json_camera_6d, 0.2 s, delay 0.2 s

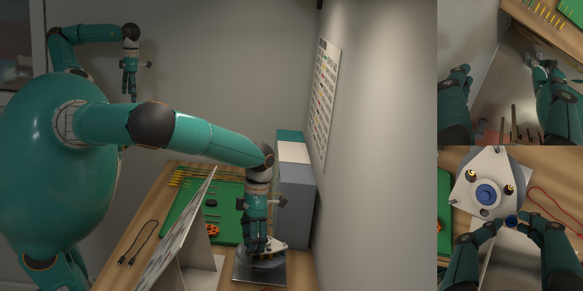R 80 249 1157, -7 95 31, 28 31 -91, 24, tips 0 -21 146, 12 21 147, -12 19 146. L -340 -196 1788, -7 95 31, 34 32 -88, 126, tips 0 75 145, 12 -74 147, -12 -74 147. Base. Camera 691, 7 -95 -31
{"right": {"position": [0.080, 0.249, 1.157], "rotation": [0.957, -0.026, 0.289, 0.283, 0.313, -0.907], "gripper": 0.024, "thumb": [0.000, -0.021, 0.146], "index": [0.012, 0.021, 0.147], "middle": [-0.012, 0.019, 0.146]}, "left": {"position": [-0.340, -0.196, 1.788], "rotation": [0.937, -0.049, 0.347, 0.344, 0.317, -0.884], "gripper": 0.126, "thumb": [0.000, 0.075, 0.145], "index": [0.012, -0.074, 0.147], "middle": [-0.012, -0.074, 0.147]}, "base": [0.000, 0.000, 0.000]}

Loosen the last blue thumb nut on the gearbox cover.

{"right": {"position": [0.082, 0.249, 1.157], "rotation": [0.814, 0.229, -0.533, -0.577, 0.215, -0.788], "gripper": 0.024, "thumb": [0.000, -0.021, 0.146], "index": [0.012, 0.021, 0.146], "middle": [-0.012, 0.020, 0.146]}, "left": {"position": [-0.340, -0.197, 1.788], "rotation": [0.937, -0.050, 0.346, 0.344, 0.317, -0.884], "gripper": 0.126, "thumb": [0.000, 0.075, 0.145], "index": [0.012, -0.074, 0.147], "middle": [-0.012, -0.074, 0.147]}, "base": [0.000, 0.000, 0.000]}
